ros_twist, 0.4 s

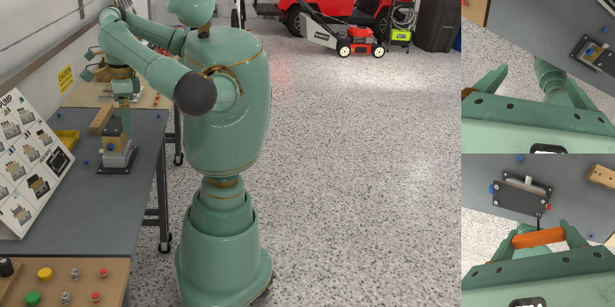R 360 -33 1086, -1 -1 -100, 30 -95 0, 79. L 349 271 1122, 0 0 -100, 5 -100 0, 110. Base. Camera 331 1276 1567, -24 -84 -49, -97 25 4

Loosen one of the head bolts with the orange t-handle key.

right_twist: {linear: {x: -0.001, y: 0.000, z: 0.004}, angular: {x: 0.00, y: 0.00, z: 0.00}}
right_gripper: {position: 0.069}
left_twist: {linear: {x: 0.000, y: 0.000, z: 0.000}, angular: {x: 0.00, y: 0.00, z: 0.00}}
left_gripper: {position: 0.110}
cmd_vel: {linear: {x: 0.000, y: 0.000}, angular: {z: 0.000}}
